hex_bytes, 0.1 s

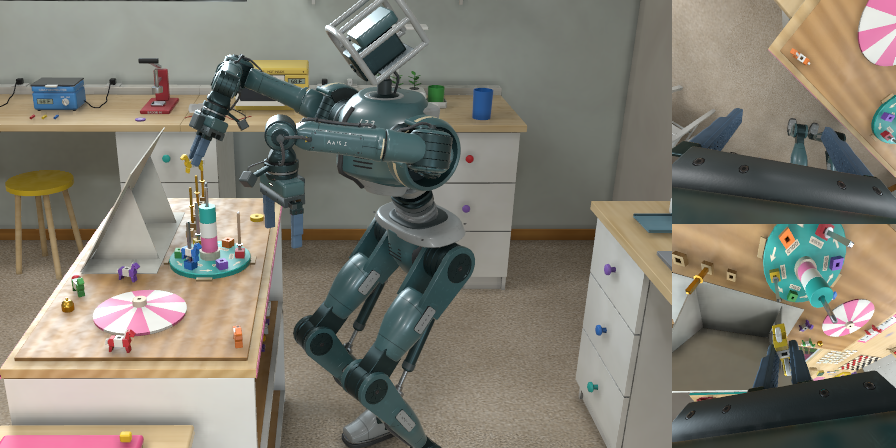R -361 624 1963, -40 88 -27, 56 0 -83, 15. L -106 632 1509, 0 100 0, -50 0 86, 110. Base. Camera 887, 0 38 93, 100 0 0

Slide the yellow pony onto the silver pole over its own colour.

86F80E8D48147FF82BEEB800800800800800800000800800800
